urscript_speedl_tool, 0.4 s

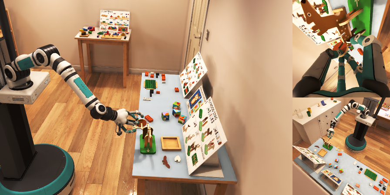R -14 873 1144, 82 48 32, -39 6 92, 7, tips 0 -7 146, 48 -16 146, 7 12 150, -7 12 151, -48 -16 146. Base. Camera 1048, 3 52 85, 100 -5 0

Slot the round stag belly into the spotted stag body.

speedl(in_tool([-0.038, -0.051, 0.071, 0.11, 0.10, 0.49]), a=5)
rq_move(255)
set_thumb([0.000, 0.000, 0.000])
set_index([0.000, 0.000, 0.000])
set_middle([0.000, 0.000, 0.000])
set_ring([0.000, 0.000, 0.000])
set_little([0.000, 0.000, 0.000])
set_base([0.000, 0.000, 0.000])
